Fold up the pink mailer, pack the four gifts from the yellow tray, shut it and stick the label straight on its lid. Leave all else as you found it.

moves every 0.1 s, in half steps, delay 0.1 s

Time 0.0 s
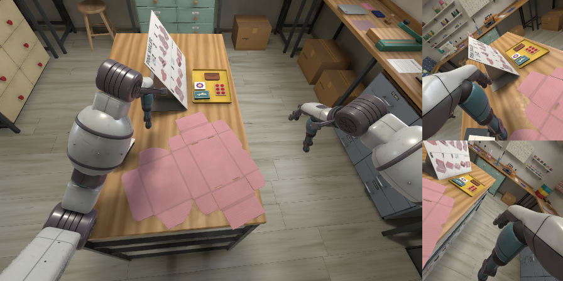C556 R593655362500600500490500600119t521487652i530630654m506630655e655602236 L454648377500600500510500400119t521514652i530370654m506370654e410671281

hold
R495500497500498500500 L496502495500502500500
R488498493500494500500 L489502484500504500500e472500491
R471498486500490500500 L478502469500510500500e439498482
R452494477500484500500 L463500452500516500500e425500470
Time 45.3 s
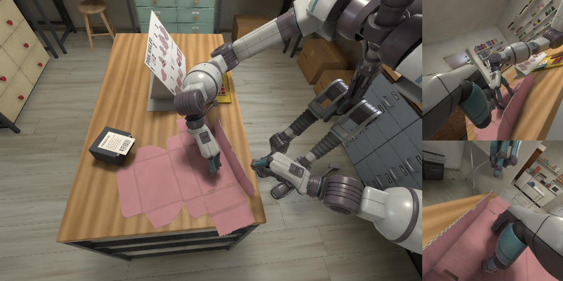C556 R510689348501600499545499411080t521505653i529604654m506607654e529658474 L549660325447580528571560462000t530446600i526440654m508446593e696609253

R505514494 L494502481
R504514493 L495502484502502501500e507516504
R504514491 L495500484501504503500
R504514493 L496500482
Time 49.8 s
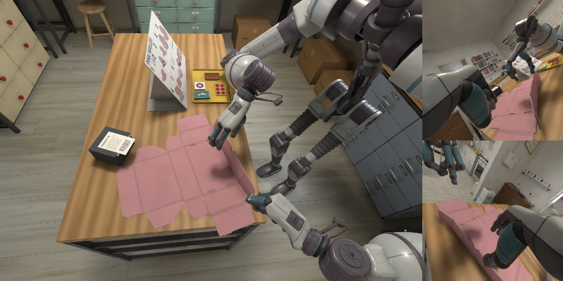C556 R526666358490599491426487434066t521515653i529601654m506601655e542671481 L542658296448574542558567453000t530446600i526440654m508446593e694628258

R521512520499536506500
R521512517499536506500e522522478
R519516516500534504500e522520479
R513522513500530504500e521520484
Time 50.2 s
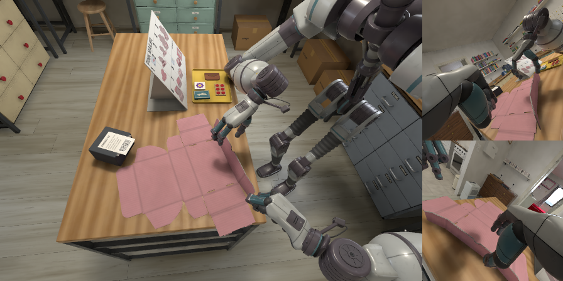C556 R529668362485598492413482455066t521515653i529601654m506601655e548677478 L542658296448574541558567453000t530446600i526440654m508446593e694628258

R505540507501520503500e524520501
R495556502e521514517
R488556496
R490548497
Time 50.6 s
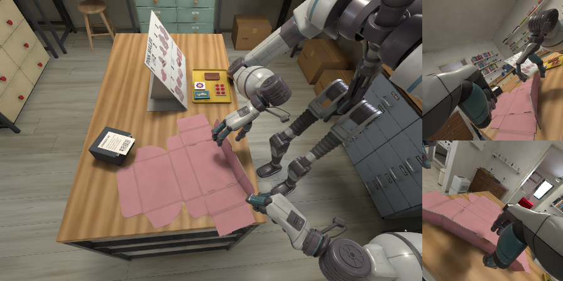C556 R530676364482598493408481465066t521515653i529601654m506601655e552680478 L542658296448574541558567453000t530446600i526440654m508446593e694628258

R492530498
R495520497
hold
hold
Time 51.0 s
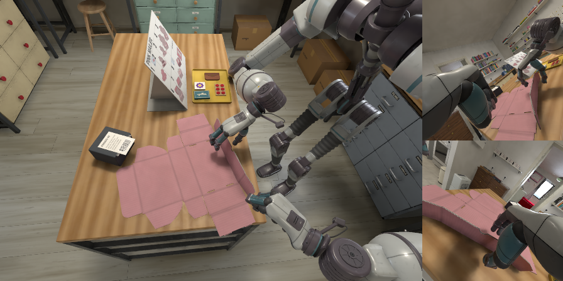C556 R528682363482598494408481465066t521515653i529601654m506601655e554681481 L542658296448574541558567453000t530446600i526440654m508446593e694628258

hold
hold
Re485488508
Re462468514
Re443452516
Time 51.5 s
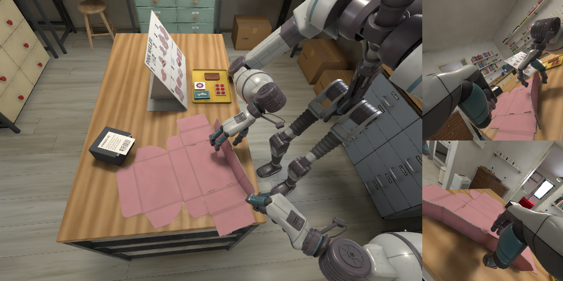C556 R528682363482598494408481465066t521515653i529601654m506601655e554681481 L542658296448574541558567453000t530446600i526440654m508446593e694628258

Re438448516
Re440446512
Re444444510
Re446444509
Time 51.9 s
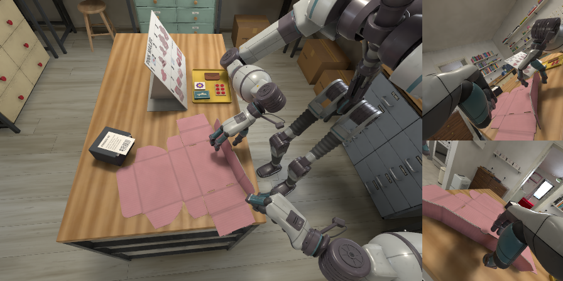C556 R528682363482598494408480465066t521515653i529601654m506601655e542671484 L542658296448574541558567453000t530446600i526440654m508446593e694628258

Re447444507
Re449442503
Re452440503
Re454440502
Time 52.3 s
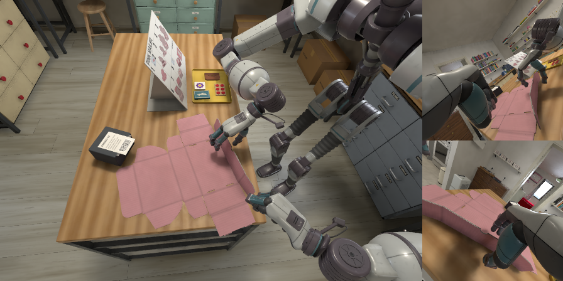C556 R528682363482598493408481465066t521515653i529601654m506601655e532659485 L542658296448574541558567453000t530446600i526440654m508446593e694628258

Re456442498
Re470460498
hold
hold
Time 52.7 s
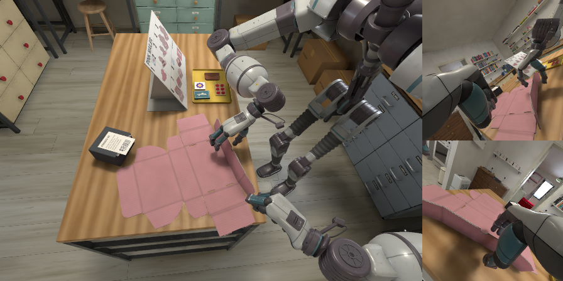C556 R528682363482598493408481465066t521515653i529601654m506601655e524649484 L542659296448574542558567453000t530446600i526440654m508446593e694628258

hold
Rt500504500i500498500m500498500
Rt500507500i500495500m500495500
Rm500495500
Rt500504500i500495500m500495500
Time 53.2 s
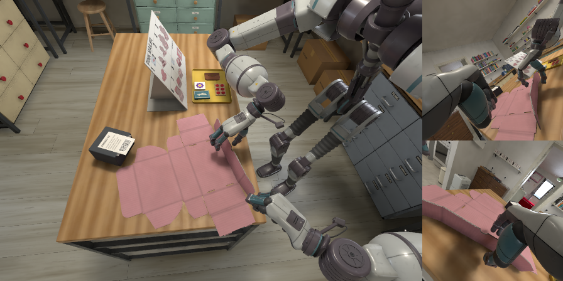C556 R528682363482598493408481465058t521519653i529598654m506598655e524648484 L542658296448574541558567453000t530446600i526440654m508446593e694628258

Rt500503500i500495500m500495500
Rt500503500i500495500m500495500
Rt500503500i500495500m500495500
Rt500503500i500495500m500495500
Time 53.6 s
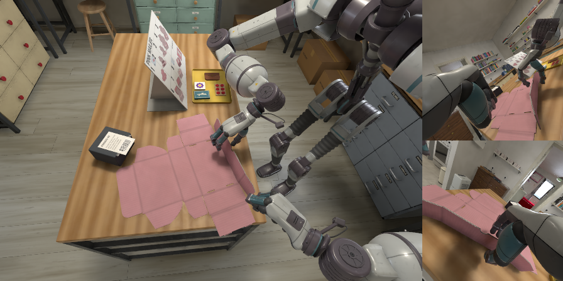C556 R528682363482598493408481465048t521523653i529592655m506592655e524648484 L542658296448574541558567453000t530446600i526440654m508446593e694628258

Rt500503500i500495500m500495500
Rt500503500i500495500m500495500
Rt500503500i500495500m500495500
Rt500504500i500495500m500495500
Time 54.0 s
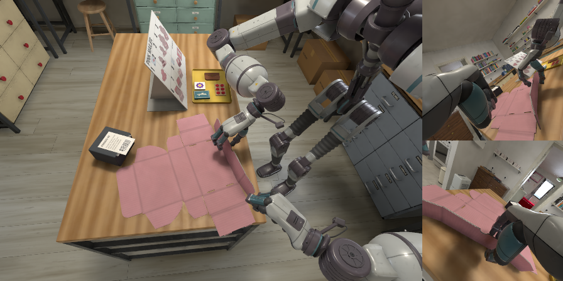C556 R528682363482598493408481465038t521527653i529585655m506585655e524648484 L542658296448574541558567453000t530446600i526440654m508446593e694628258

Rt500504500i501495500m500494500
Rt500504500i501495500m500494500
Rt500504500i500495500m500494500
Rt500504500i500495500m500494500
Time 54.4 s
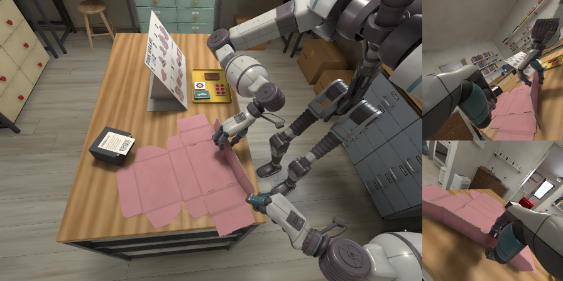C556 R528682363482598493408481465026t521531653i530579655m506578655e524648484 L542658296448574541558567453000t530446600i526440654m508446593e694628258

Rt500504500i500495500m500494500
Rt500504500i500495500m500494500
Rt500504500i500495500m500494500
Rt500505500i500495500m500494500
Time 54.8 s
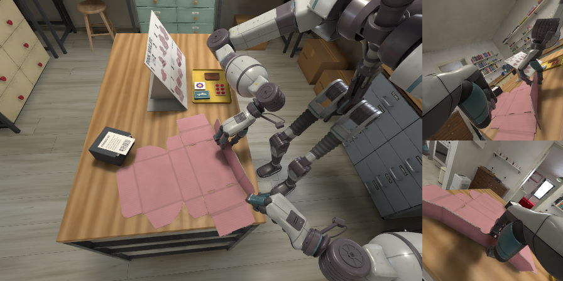C556 R528682363482598493408481465015t522536653i530572655m506570655e524648484 L542658296448574541558567453000t530446600i526440654m508446593e694628258

Rt500505500i500495500m500495499
Rt500505500i500494500
Rt500505500
Rt500505500
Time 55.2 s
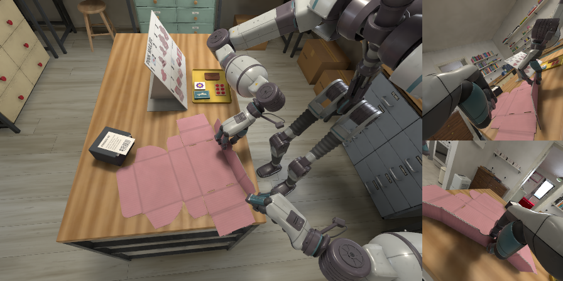C556 R528682363482598493408481465003t522542653i530566655m506565654e524648484 L542658296448574541558567453000t530446600i526440654m508446593e694628258

Rt500502499i500497499
Rt500508497i499493497m500497498
Rt501514495i499489495m501495497
Rt501517495i499489496m501494498
hold
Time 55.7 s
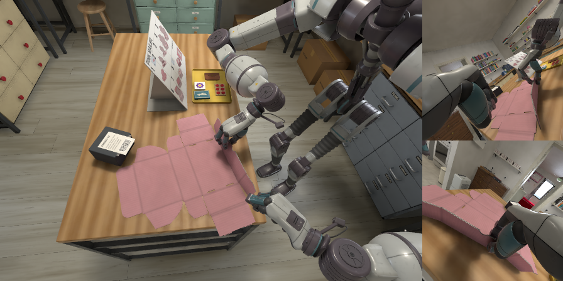C556 R528682363482598493408481465000t522544653i529563654m506564653e524648484 L542658296448574541558567453000t530446600i526440654m508446593e694628258

Rm500495498
R501500498
R504500493
R509500487
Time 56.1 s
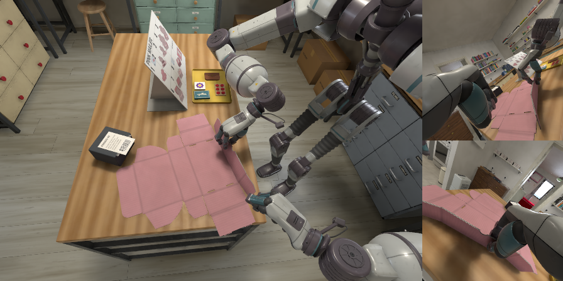C556 R528682363482598493408481465000t521545653i529563655m506563654e524648484 L542658296448574541558567453000t530446600i526440654m508446593e694628258

R514500480
R517498475
R518500473e497506465
R518500473
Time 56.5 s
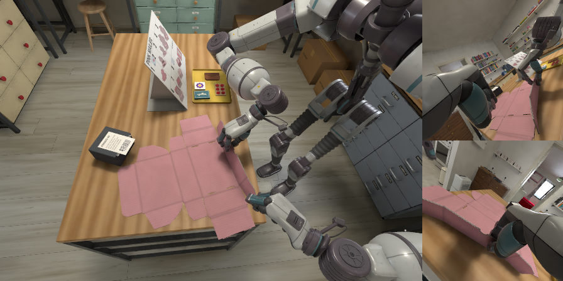C556 R531682360482598493408481465000t522545653i529563655m506563654e524650480 L542658296448574541558567453000t530446600i526440654m508446593e694628258

R519502471
R517500471
R517500471
R517500471
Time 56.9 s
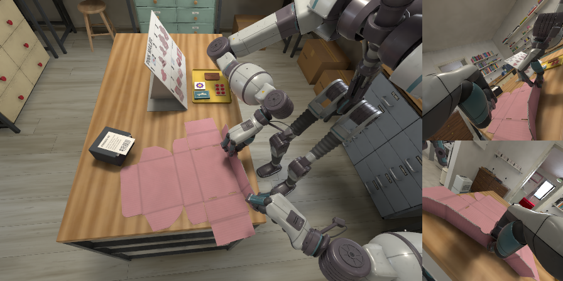C556 R534682354482598493408481465000t522545653i529564655m506562654e524652472 L542658296448574541558567453000t530446600i526440654m508446593e694628258

R519500471e500506464
R518500473e501504467
R513500478e502502474
R510502485e502504483
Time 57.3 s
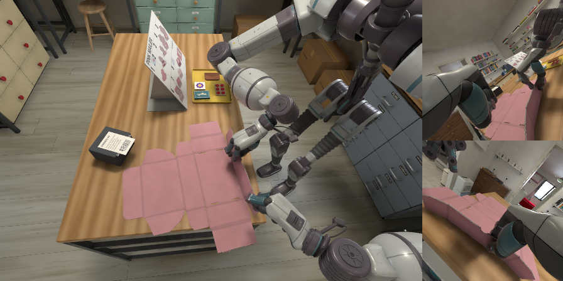C556 R538682348482598493408481465000t522545653i529564655m506562653e525654465 L542658296448574541558567453000t530446600i526440654m508446593e694628258

hold
hold
hold
hold
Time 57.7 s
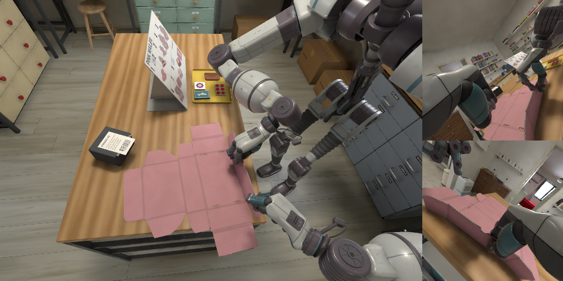C556 R539682346482598493408481465000t522545653i529564655m506562653e525654462 L542658296448574541558567453000t530446600i526440654m508446593e694628258

R500502500500496500500
R500502500500494500500i500488495m500498499
R500500500500492500500
R502500501500490500500
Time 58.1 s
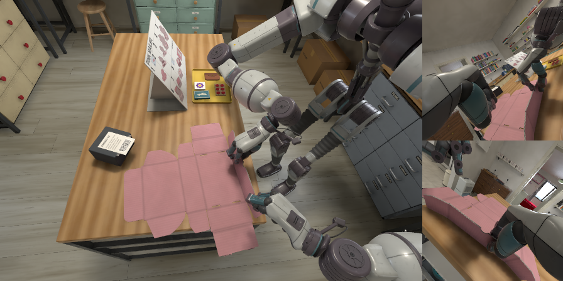C556 R539682346482598493409481463000t522545653i529564655m506562653e525654463 L542658296448574541558567453000t530446600i526440654m508446593e694628258

R500500500500490500500
R500500500500490500500
R500500500500488500500
R500500500500488500500
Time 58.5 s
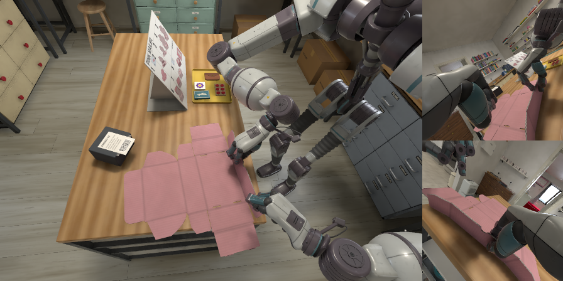C556 R539682346482598492411481458000t522545653i530565655m506562653e524653466 L542658296448574541558567453000t530446600i526440654m508446593e694628258

R499500502499490497500
R497502501499494497500
R498502499500496500500
R500502500
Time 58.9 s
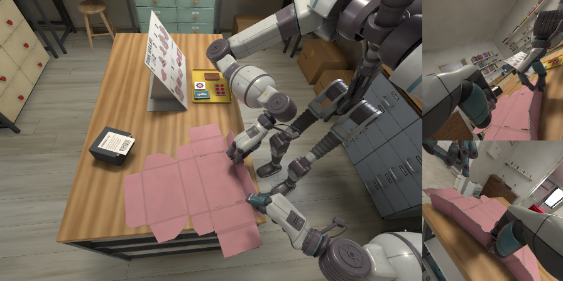C556 R539682347484598491414481453000t523545653i530565655m506561653e523652469 L542658296448574542558567453000t530446600i526440654m508446593e694628258

R500502500500498500500
hold
hold
Rt499508498i500493498m500499500
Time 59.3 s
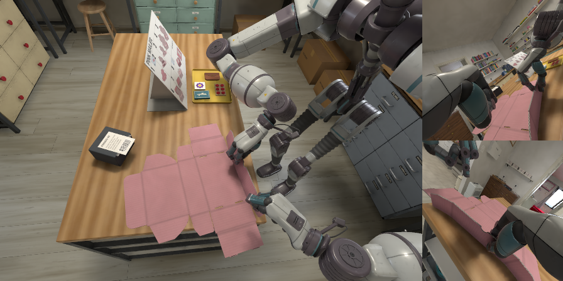C556 R539682347483598490414481452000t523545653i530565655m506561653e523651469 L542658296448574541558567453000t530446600i526440654m508446593e694628258

Rt499500500i500499500m500499500
Rt500499500i500501500m500501500
hold
Rt500500499i500501500m500502500
Rt500499500i500501500m500502500
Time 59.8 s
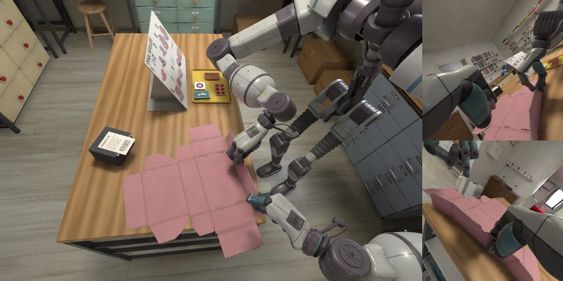C556 R539682347483598491415481452001t523543653i530566655m506562653e523651469 L542658296448574541558567453000t530446600i526440654m508446593e694628258

Rt500496500i500507500m500506500
Rt499491500i500514499m500513501
Rt499489500i500515500m500515501
Rt499489500i500511500m500515501
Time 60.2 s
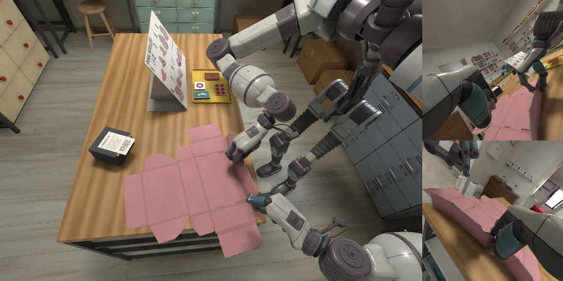C556 R539682347483598491415481452012t522538653i530573655m506569653e523651469 L542658296448574541558567453000t530446600i526440654m508446593e694628258

Rt500490500i500509500m500513501
Rt500490500i500509499m500512500
Rt500489500i500510500m500511500
Rt500489500i500510500m500510500
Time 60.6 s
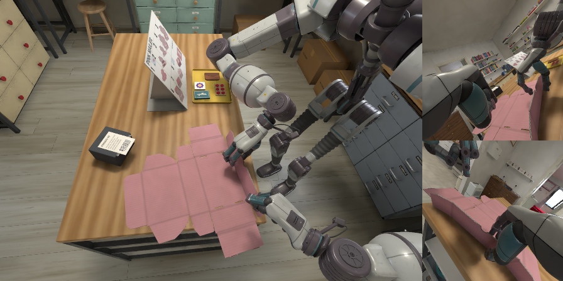C556 R539682347483598491415481452042t522525653i530588655m506588655e523651469 L542658296448574541558567453000t530446600i526440654m508446593e694628258

Rt500489500i500510500m500510500
Rt500489500i500511500m500511500
Rt500489500i500511500m500511500
Ri500508500m500508500
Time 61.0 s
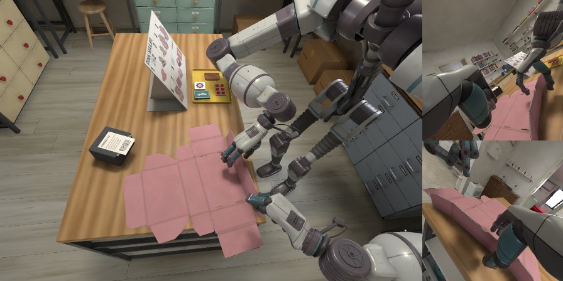C556 R539682347483598491415481452070t521511653i530602655m506602655e523651469 L542658296448574541558567453000t530446600i526440654m508446593e694628258

Rt500497500
hold
Rt500502500
hold
R502494501
R502486501
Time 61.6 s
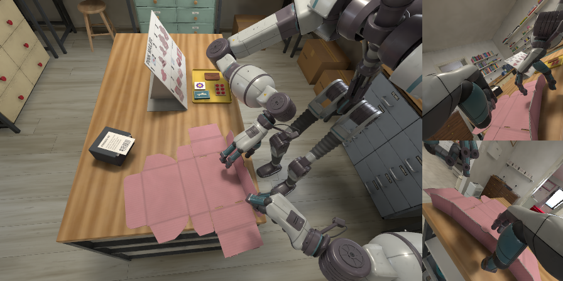C556 R539682347483598491415481452083t521505653i530609655m506609655e523651469 L542658296448574541558567453000t530446600i526440654m508446593e694628258

R505468503e488484492
R508450506e486478488
R506438510e483476489
R502440514e485478495
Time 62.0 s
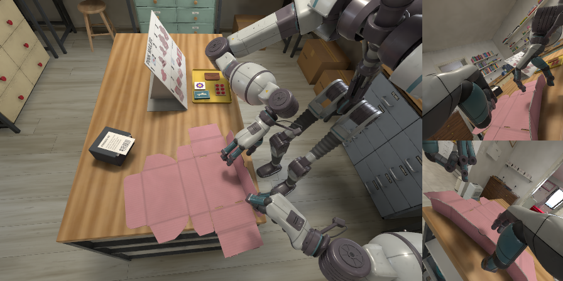C556 R540676347483598490415481452083t521506653i530609655m506609655e522649468 L542658296448574541558567453000t530446600i526440654m508446593e694628258

R492450525502500496500e486476511
R480464539505502494500e489476535
R467480553505502494500e493476559
R461490561504502493500e496476574
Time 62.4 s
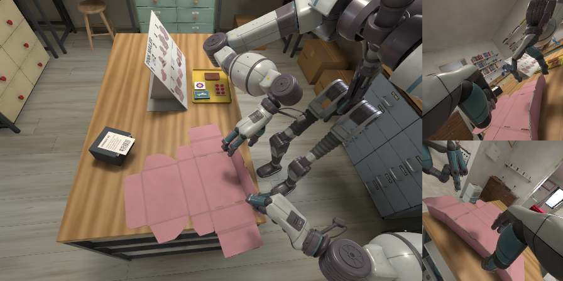C556 R539666352485599491414483452083t521506653i530609655m506609655e519644470 L542658296448574542558567453000t530446600i526440654m508446593e694628258

R457494568504502491500e498474584
R456490570504502491500e502470586
R455494567504502491500e506468586
R453506562504502493500e511472581
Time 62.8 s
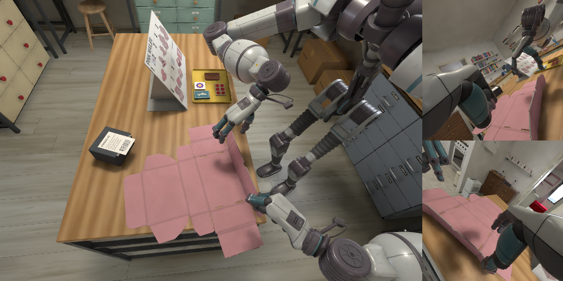C556 R531664365490599495413489452083t521506653i530609655m506609655e519639486 L542658296448574541558567453000t530446600i526440654m508446593e694628258

R448518554504504493500
R444532548504504493500
R443540543503506495500
R444542541503506495500
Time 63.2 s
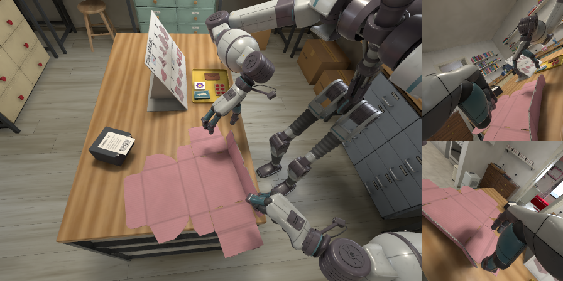C556 R521667376496600497411495454083t521506653i530609655m506609655e521635502 L542658296448574541558567453000t530446600i526440654m508446593e694628258

R447542538502506496500e515488546
R449538535502506496500e513486540
R459532529502504496500
R469522522
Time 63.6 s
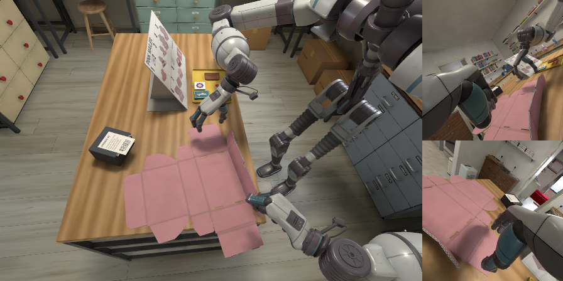C556 R510675384499600499410499457083t521506653i530609655m506609655e524633511 L542658297448574541558567453000t530446600i526440654m508446593e694628258

R483514512501502498500
R491506504
hold
hold
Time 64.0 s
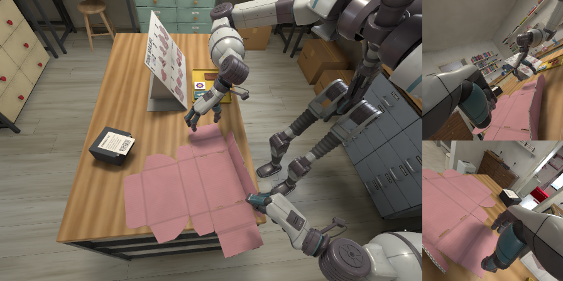C556 R506679387501600500409501459083t521506653i530609655m506609655e526632514 L542658297448574541558567453000t530446600i526440654m508446593e694628258

hold
hold
B500501499
R501500503 B501503499
R500500504500498500500 B501504498
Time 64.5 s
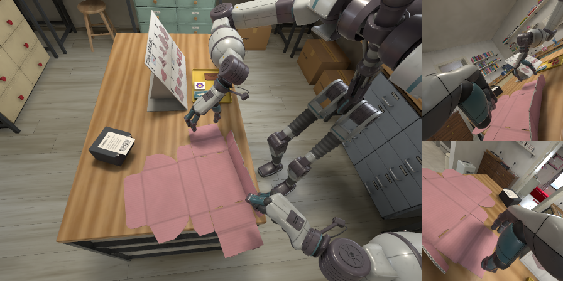C556 R506679387500600500409500459083t521506653i530609655m506609655e526632514 L541658297448574542558567453000t530446600i526440654m508446593e694628258

R500500504 B502505497
R498500504 B502506496
R499500506500498500500 B502508496
R498500508 B502509496
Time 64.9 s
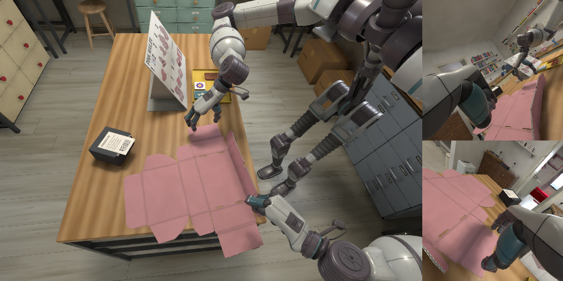C556 R506679387500600500409500459083t521506653i530609655m506609655e527631515 L541658295448574542558567453000t530446600i526440654m508446593e693628256

R500498509500498500500 B503510495
R500498509500498500500 B504511494
R497500510500496500500 B504512493
R498502510 B504513493
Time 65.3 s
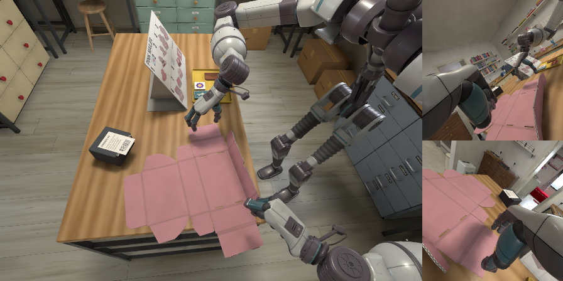C556 R506678387500600500409500459083t521506653i530609655m506609655e530630514 L540658293449574543557567452000t530446600i526440654m508446593e692628251

R497500512500498500500 B504514493
R499500511500498500500 B505515492
R499500513500496500500 B505515491
R499500513500496500500 B505516491
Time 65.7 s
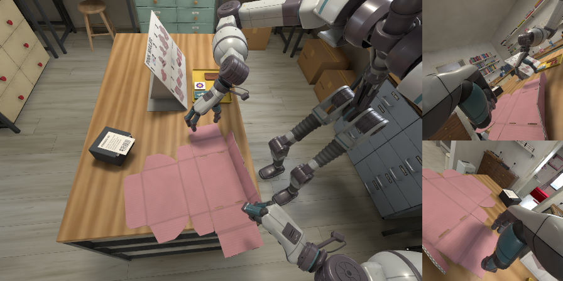C556 R506679387500600500409500459083t521506653i530609655m506609655e534629514 L538658290449574544556567451000t530446600i526440654m508446593e689628245

R497500516500496500500 B505516491
R498500514500496500500 B505517491
R498500514500496500500 B505517491
R498500514500496500500 B505518491
